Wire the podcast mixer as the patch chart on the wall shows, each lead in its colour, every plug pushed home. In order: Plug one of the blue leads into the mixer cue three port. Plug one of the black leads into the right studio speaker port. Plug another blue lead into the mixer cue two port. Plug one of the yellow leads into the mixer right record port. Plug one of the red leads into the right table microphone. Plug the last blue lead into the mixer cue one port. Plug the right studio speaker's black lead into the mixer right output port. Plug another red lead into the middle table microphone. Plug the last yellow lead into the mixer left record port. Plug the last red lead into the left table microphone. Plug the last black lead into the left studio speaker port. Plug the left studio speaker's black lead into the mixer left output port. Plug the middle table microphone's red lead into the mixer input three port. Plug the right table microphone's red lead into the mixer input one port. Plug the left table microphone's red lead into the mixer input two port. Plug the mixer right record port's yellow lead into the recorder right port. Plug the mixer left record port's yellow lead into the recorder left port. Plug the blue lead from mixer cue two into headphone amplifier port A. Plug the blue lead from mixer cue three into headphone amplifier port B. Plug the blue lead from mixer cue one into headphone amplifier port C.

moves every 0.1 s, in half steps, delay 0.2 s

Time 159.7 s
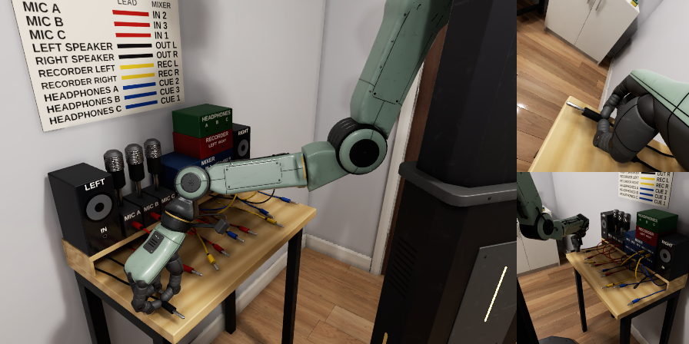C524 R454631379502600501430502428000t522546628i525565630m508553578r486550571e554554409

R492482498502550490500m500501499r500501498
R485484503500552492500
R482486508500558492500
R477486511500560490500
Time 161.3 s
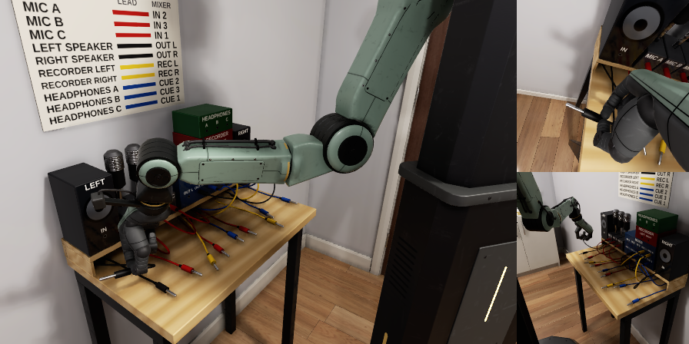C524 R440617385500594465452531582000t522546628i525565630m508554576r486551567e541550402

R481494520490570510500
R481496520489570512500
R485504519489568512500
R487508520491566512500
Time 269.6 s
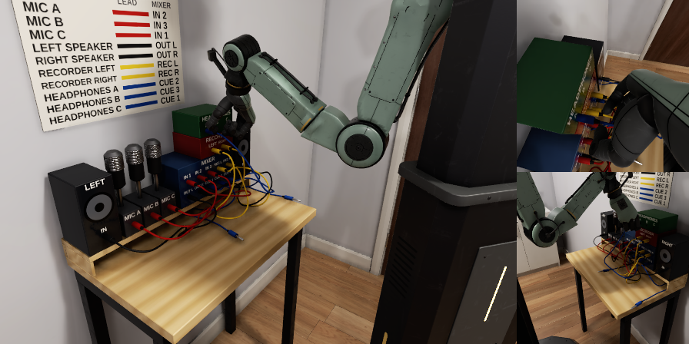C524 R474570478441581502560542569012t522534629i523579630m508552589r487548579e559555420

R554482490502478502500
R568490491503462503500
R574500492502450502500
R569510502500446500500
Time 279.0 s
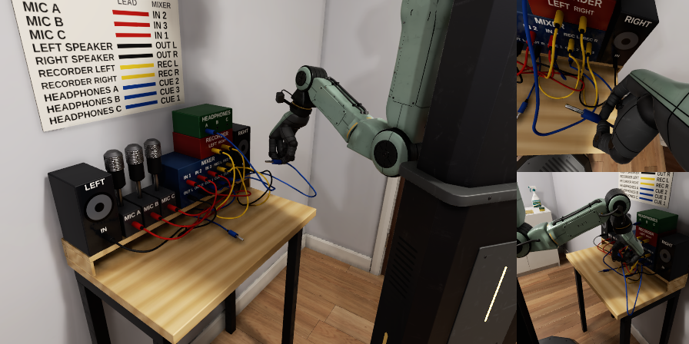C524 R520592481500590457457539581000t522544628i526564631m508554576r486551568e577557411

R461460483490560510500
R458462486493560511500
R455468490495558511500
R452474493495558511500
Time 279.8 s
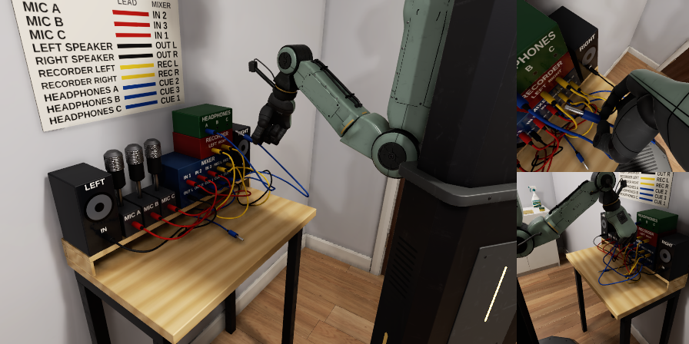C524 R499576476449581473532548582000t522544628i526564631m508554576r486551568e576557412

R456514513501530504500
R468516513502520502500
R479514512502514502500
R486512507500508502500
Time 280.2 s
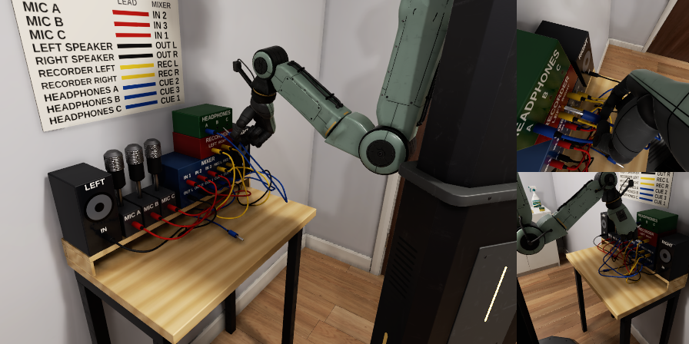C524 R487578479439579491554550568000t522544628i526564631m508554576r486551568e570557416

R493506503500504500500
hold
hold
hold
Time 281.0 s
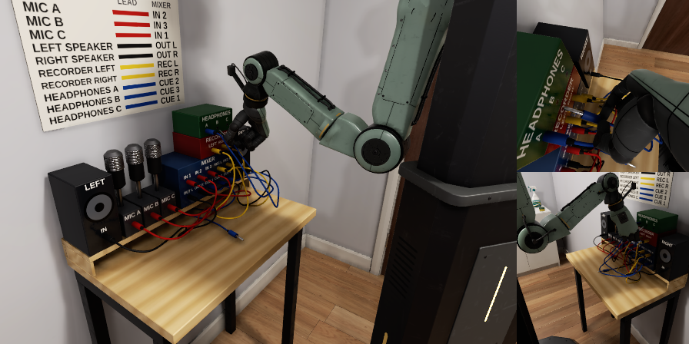C524 R483580481438578496559550564000t521545628i526564631m508554576r486551568e568556417

hold
R497500505
R496500509
R493500511
R491500510
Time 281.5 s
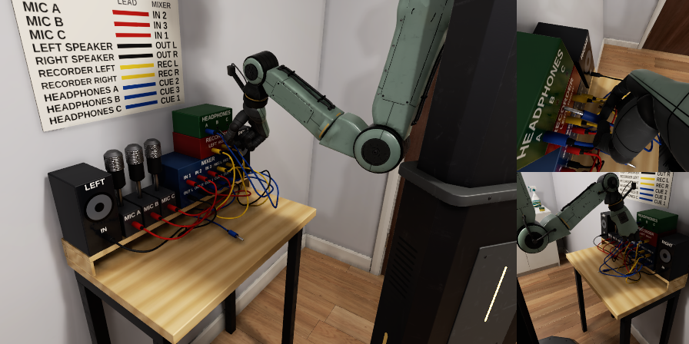C524 R483580481438578496559550564000t521545628i526564631m508554576r486551568e568556417

R490500510
R490500506
R490500506
R490498506
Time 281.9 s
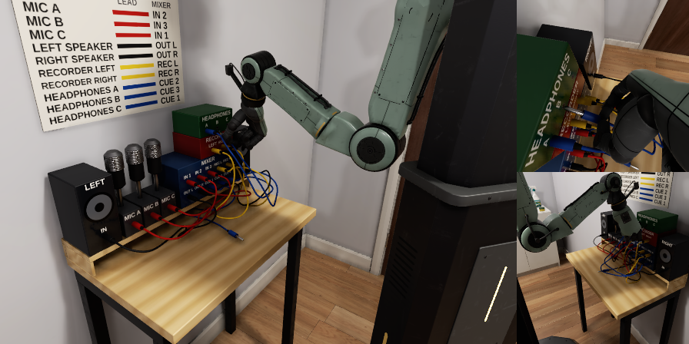C524 R481580484438578496559550564000t521545628i526564631m508554576r486551568e566556419

R494492507
R497486505502500498500
R499480504502498498500
R501476504500498498500
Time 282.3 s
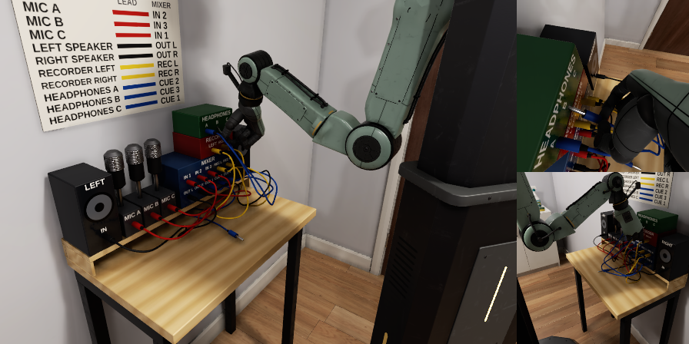C524 R480580484438579496559550564000t520545628i526564631m508554576r486551568e564556420

R501474506502498498500
R499474506503496497500
R499476506
R501478504502498498500
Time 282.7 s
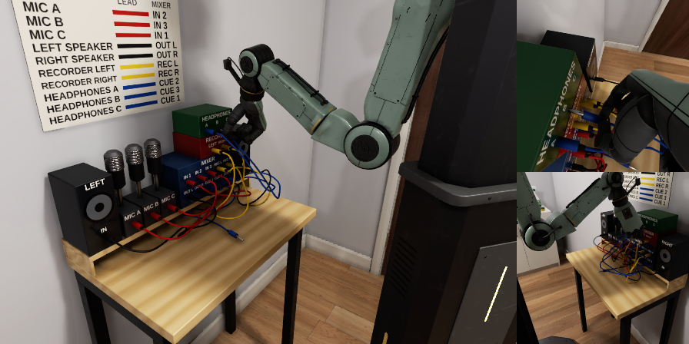C524 R482576484440580496559548565000t520545628i526564631m508554576r486551568e564556420

R501482504502498498500
R502488500500498498500
R502492500t502509496i501488493
hold
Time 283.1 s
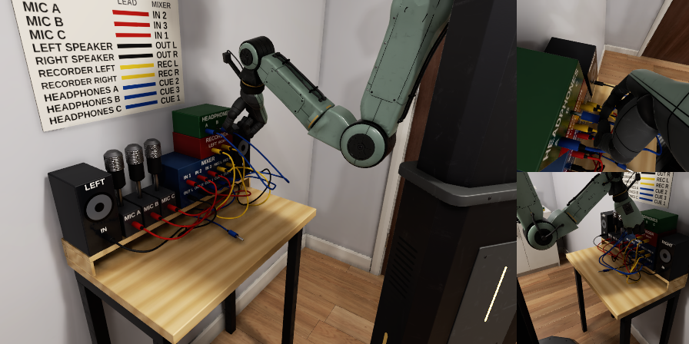C524 R482572485441581496559546566000t521545628i526565632m508554576r486551568e562555422

hold
hold
hold
R498498502502500500500
R493498505502500498500
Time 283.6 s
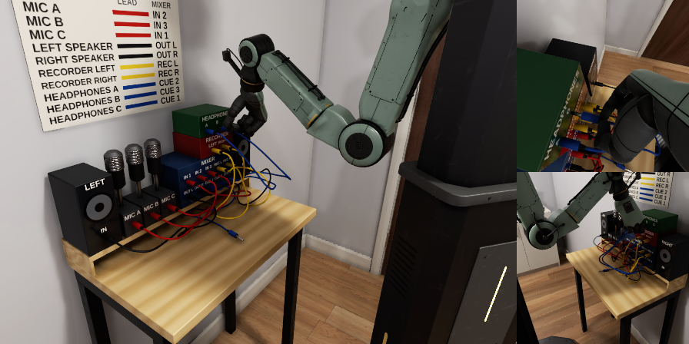C524 R482571485442581495559546567000t521545628i525565632m508554576r486551568e561555422

R488498508505500497500
R483498512507500497500
R480498514
R481498512504500501500
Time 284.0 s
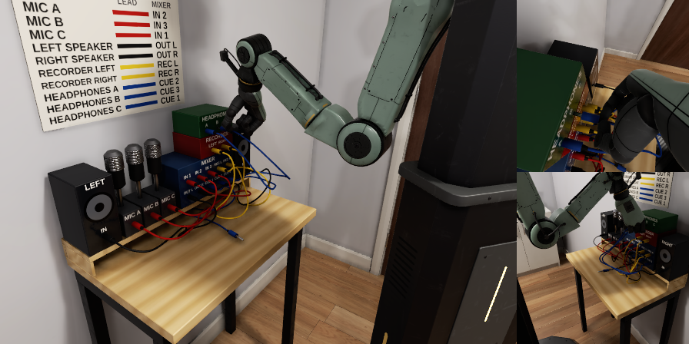C524 R481571486443582497560543568000t520545628i525565632m508554576r486551568e560555422

R480498514505502503500
R478498515505502505500
R476498515503502505500
R481498512503502503500
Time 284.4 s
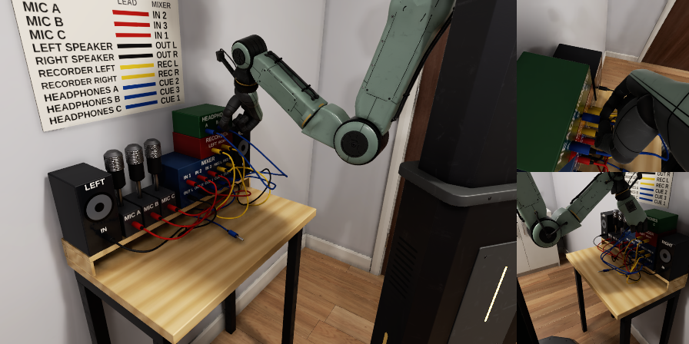C524 R479571488443582500560542568000t519545628i525565632m508554576r486551568e558554423

R483498511
hold
hold
R486498509t505507497i502490494m500500501r500500501
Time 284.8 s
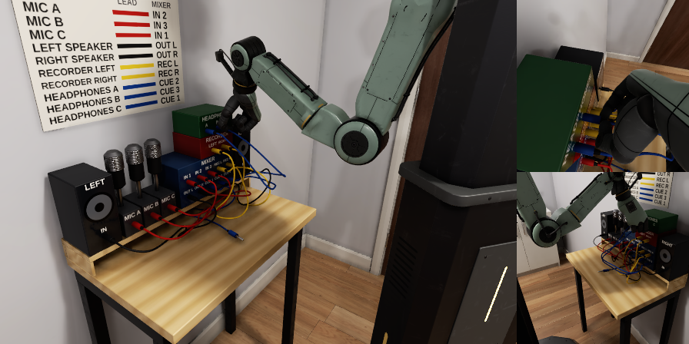C524 R478571489442581502560542568000t518546628i525565632m508554576r486551568e558554423

R488498508t505500499i501499496m500499506r500498505
R493496505t504493501i499508498m500500508r500499506
R498496502t504490502i499512499m500499511r500497509
R504496499t504489502i498512499r500498508
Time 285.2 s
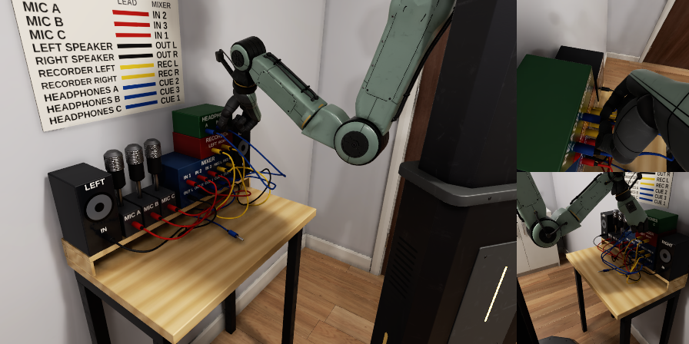C524 R478571489442581502560542568000t519545627i525567631m508553579r487550571e558554423

R510498494t503491502i499506500m500499505r500499506
R516494491t501497500i500501500m500500502
R521486490t500501500
R525480489500498500500
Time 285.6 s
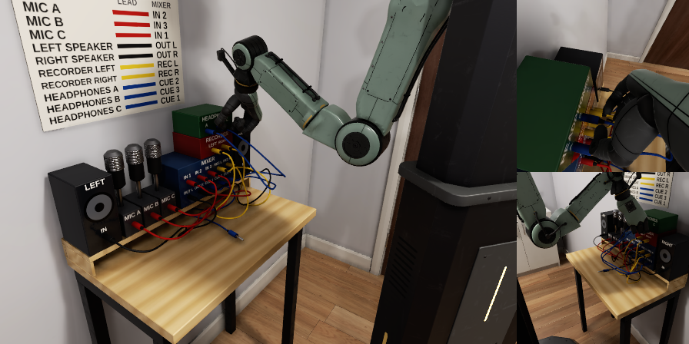C524 R479570488441581502560542568012t523534629i523579630m508552589r487548580e559555422

R530476484500494502500
R533472473502482502500
R534470461503470503500
R530478449502456502500
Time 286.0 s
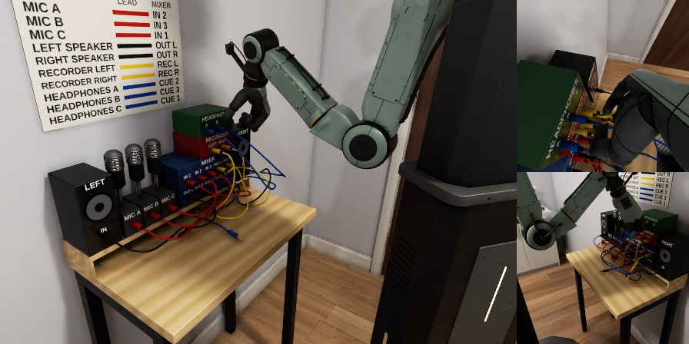C524 R485565485440580500557542571011t523535629i523578631m508552589r486549580e563555421

R521490443500442500500
R512508439501434496500
R505520442502432492500
R500528445501432486500
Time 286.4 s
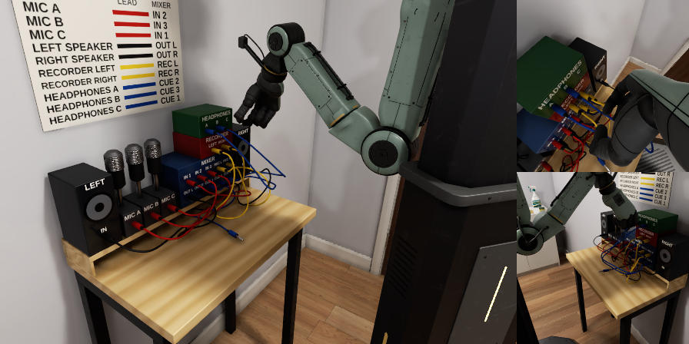C524 R491562472444580479526541587011t523535629i523578630m508552589r486549580e572557415

R496534448504430482500
R493538449506430485500
R493540449507430485500
R493540449509432486500
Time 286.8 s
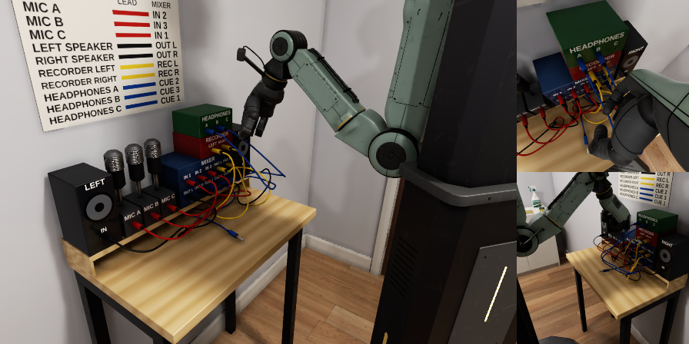C524 R491569459471586458482538591011t522535629i523578631m508552589r486549580e575557413

R493538449511432486500
R492542453514432491500
R491550459514430493500
R491562469513430497500
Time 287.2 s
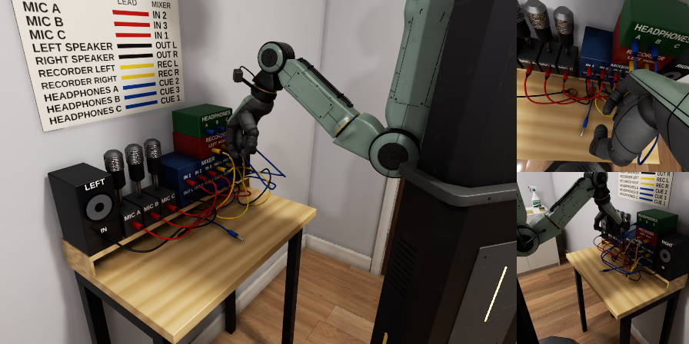C524 R491578448504591459441535573011t522535629i523578630m508552589r486549580e575557412

R491572477514430501500
R493580484513432505500
R494586488513432507500
R496588489510432509500
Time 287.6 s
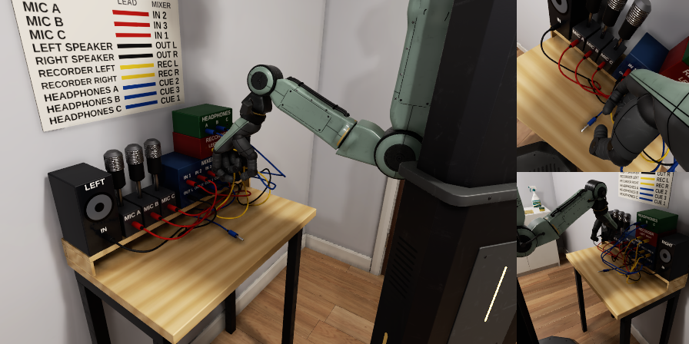C524 R490593442524594477412531535011t522535629i523578631m508552589r486549580e577557411

R496586489510432510500
R497580495508434512500
R497574503506438512500
R495568513504442511500
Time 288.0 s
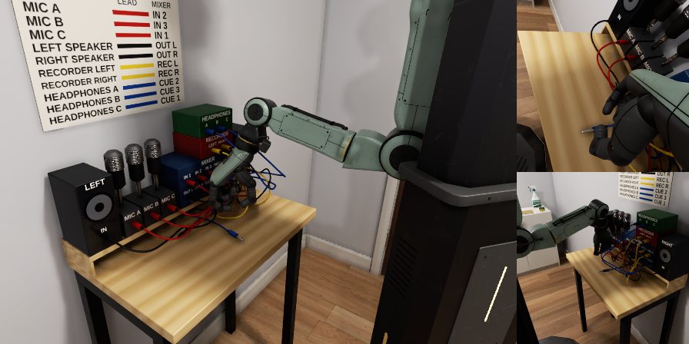C524 R489612440525597498404525487011t522535629i523578631m508552589r486549580e579557410

R493564521500446510500
R492558525498454510500
R490548526498466508500
R488536526499478504500
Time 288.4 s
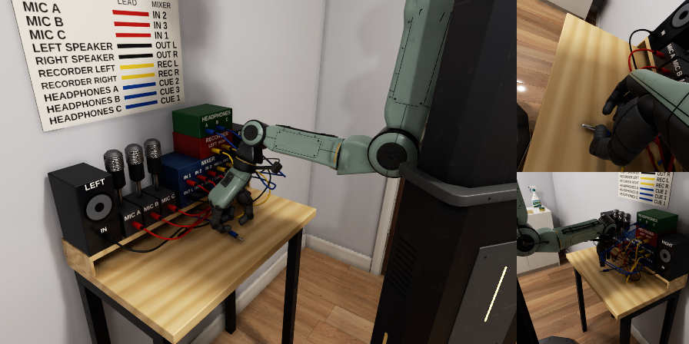C524 R488627444516598509417518448011t522535629i523578631m508552589r486549580e574557413

R487526522
R485516519
R485506519500500500500
R488502518
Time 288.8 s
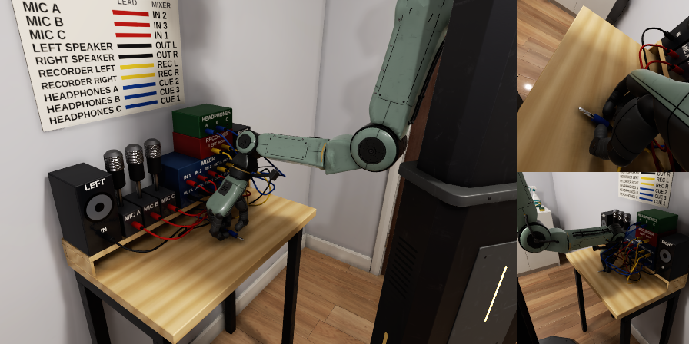C524 R485635449512599510424516436011t522535629i523578631m508552589r486549580e567556418

R491500512
R494500507
hold
hold
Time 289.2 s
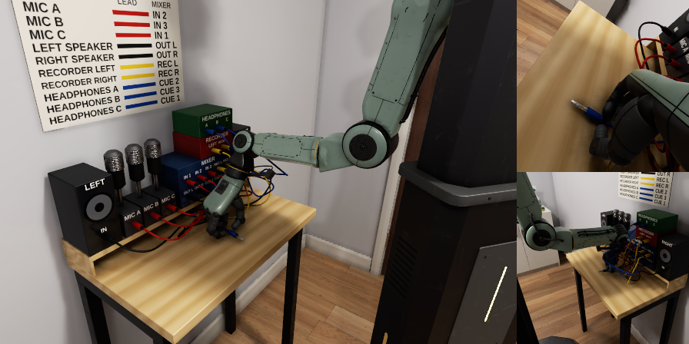C524 R482635452512599510425516436010t522535629i523578630m508552589r486549580e563555421

hold
R498504500500498500500r500500499
R496506501500496500500
hold
hold
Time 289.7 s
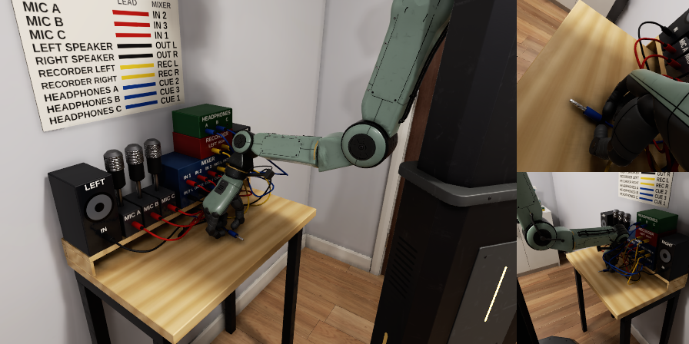C524 R482636452512599510425515435010t522536629i524577630m508552589r486549580e563555421

R500504500
Rr500500501
Rt500501500i500500501
Rt500504500i500496501
Rt500504500
Rt500504500i500496501
Ri501496501
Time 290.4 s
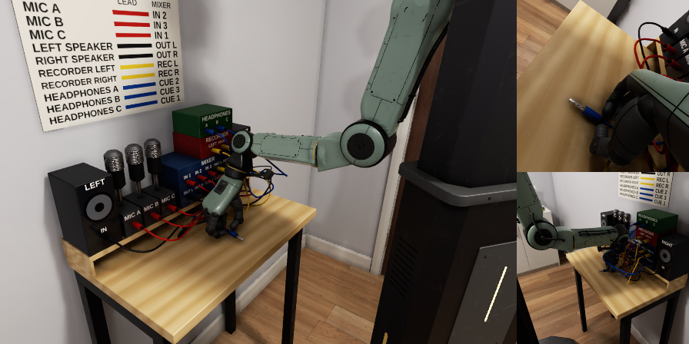C524 R481636452511599510426515435008t523537629i524576630m508552589r487548580e562555422

Ri501496501
Rt500502499i501495500
Rt500504500i500495500
Ri500495500
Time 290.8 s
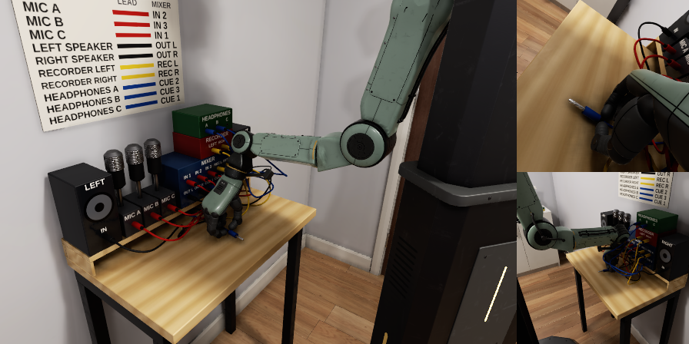C524 R481636452511599510426515435001t523541629i525570631m508552589r487548580e562555422

Rt500504500i500496500
Rt500500499i500499500
Rt500504497i500497498m500500499r500500498
Rt500504498i501496498m500500497r500500497
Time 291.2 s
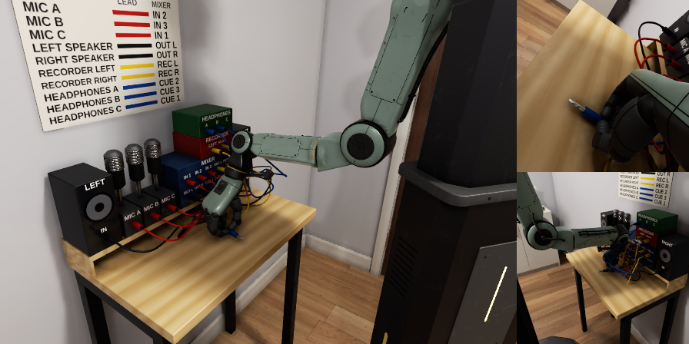C524 R481636452512599510426515435000t522544629i525565631m508552589r487548580e562555422

Rm500500496r500500496
hold
Rm500500497r500501498
Rr500501498
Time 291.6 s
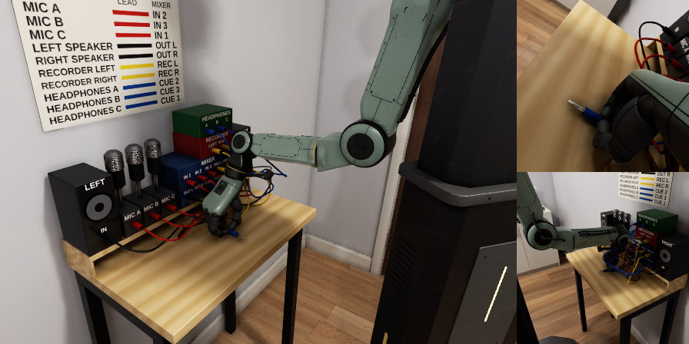C524 R481636452512599510426515435000t522544628i525564630m508553587r487548577e562555422

hold
R502496500
R505490497
R510484492500504500500
R516480485500512500500t501505498i501496498m500500499r500500499
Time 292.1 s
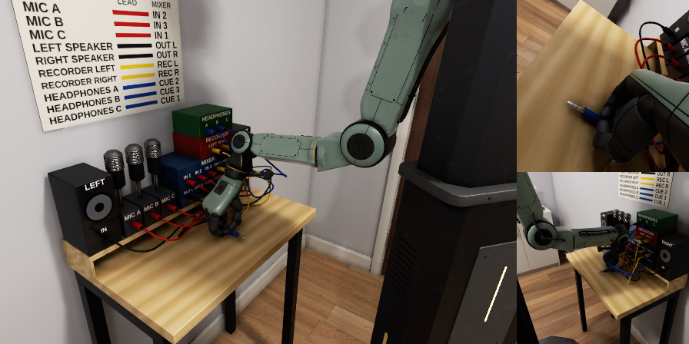C524 R482636452512599510426516435000t522544628i525564630m508553584r486549574e562555422

R524476475500522498500
R530474466501530496500t501506497i501495497m500500497r500500498
R530470466501540496500t501506497i501494497r500501498
R525466471501548494500t501507497i501493497m500501497r500501498
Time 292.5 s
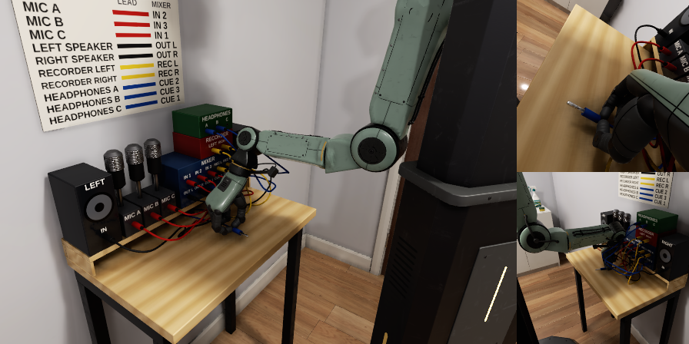C524 R485631449513599509420516442000t522545628i526564630m508553583r486549573e569556417

R517462479502554490500i501493496r500501498
R513456489501556488500t501508496i501492496m500501498
R507452497497560487500
R503448503495562487500t501510496i501491495m500500498r500501498
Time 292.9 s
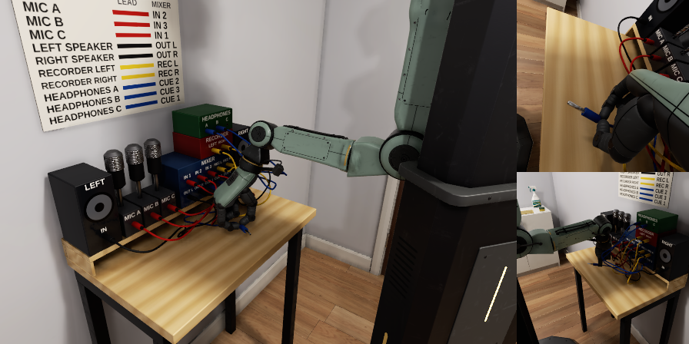C524 R491624442521598504406521474000t522545629i526564631m508553580r486550571e580557409

R503442507493564486500
R502436509490566490500t502510495i501490494m500500498r500501498
R499432512489568493500
R498430516486570497500
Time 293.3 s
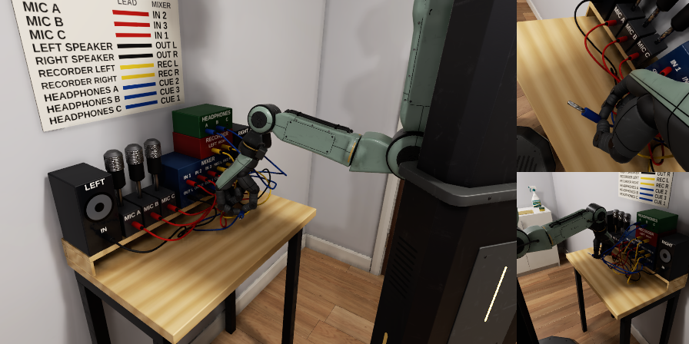C524 R493612442529595489407530519000t522546629i526564631m508554578r486551569e582557409

R500426516485570501500
R503424515487568505500
R504426517486568507500
R507432524486568507500
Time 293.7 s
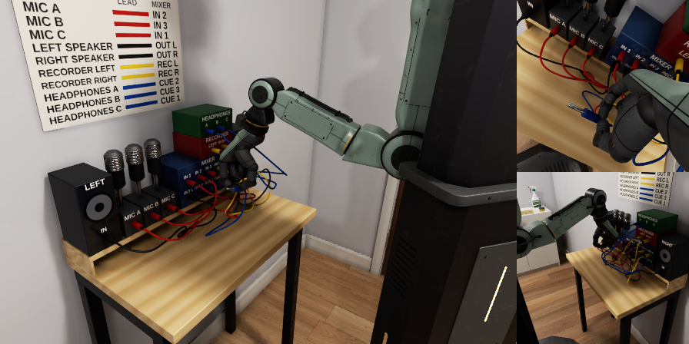C524 R492596444517592466429536561000t522546629i528563631m508554577r486552568e580557410

R507438532488568508500
R506446538490568508500
R508452545490570510500
R510454547491570512500
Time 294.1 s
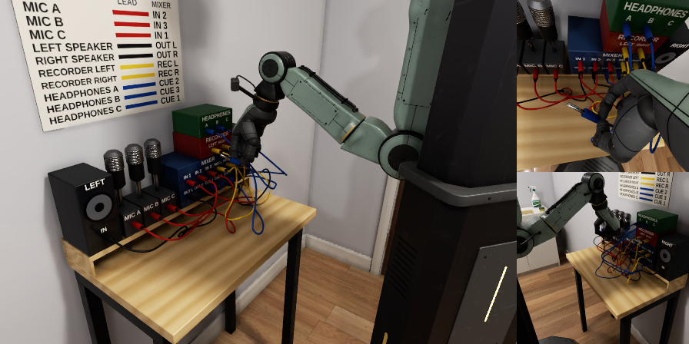C524 R492580449490589455466539585000t522546629i528563631m508554577r486552568e579557410

R511458552493568511500
R510466556493566511500
R507480567496564509500
R503492579496560507500
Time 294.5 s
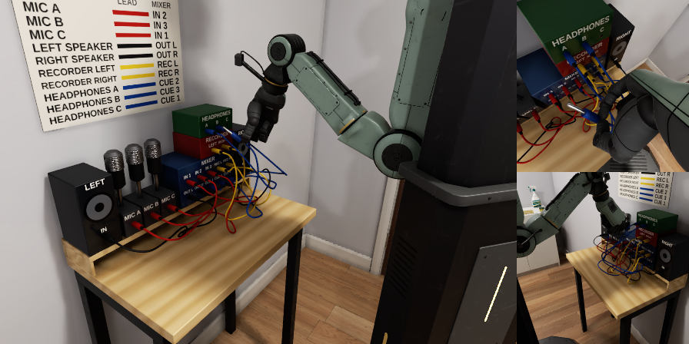C524 R493570460459584463510544589000t522546629i528563631m508554577r486552568e577557411

R500508582497552505500
R499522578499542504500
R494532562500532502500
R490538545502522500500
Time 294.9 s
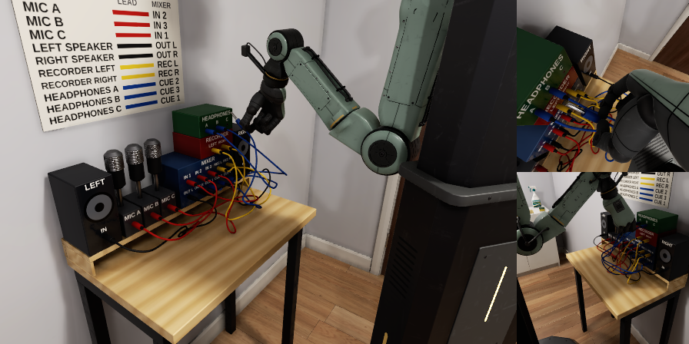C524 R494568477441579483545549574000t522546629i528563631m508554577r486552568e572557416

R487538528502514500500
R486534517502508500500
R487528511
R490518508500502498500
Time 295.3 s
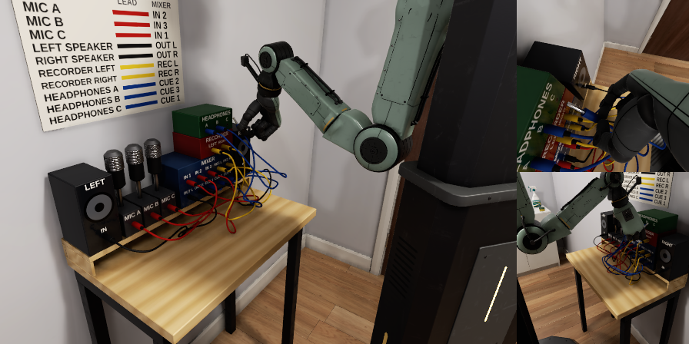C524 R492575488438578494557550565000t522546629i528563631m508554577r486552568e569556418

R495508505500502500500
hold
hold
hold
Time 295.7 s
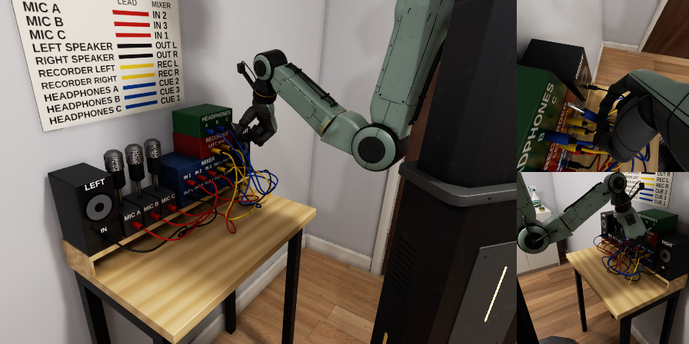C524 R489579491438578496559550563000t522546629i528563631m508554577r486552568e568556419

hold
R500504502495498495500
R500508502492494490500
R499510504491490488500
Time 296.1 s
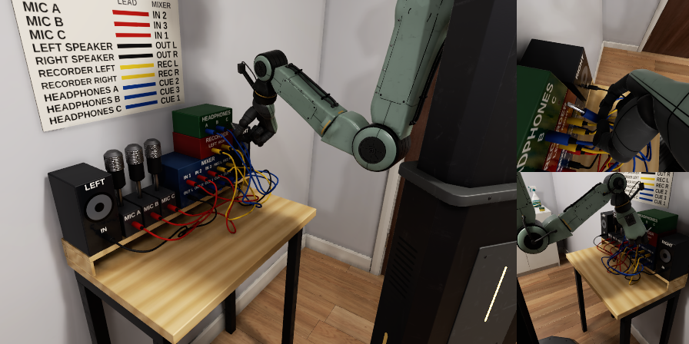C524 R490580490438579495559550563000t522546629i528563631m508554577r486552568e568556419

R499508504490490490500
R500504502493494494500
hold
R500500500500500498500
